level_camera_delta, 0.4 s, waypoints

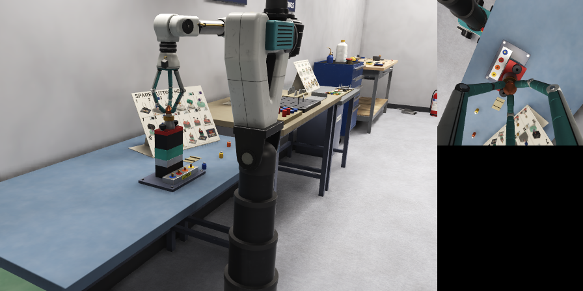R -173 285 1374, 0 100 0, -86 0 52, 21, tips 0 -17 198, 15 8 199, -14 9 199. Base. Camera 548, 1 29 96, 100 -3 0

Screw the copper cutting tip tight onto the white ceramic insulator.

R501500500500618500485t500518494i475486489m524485489 B500500500
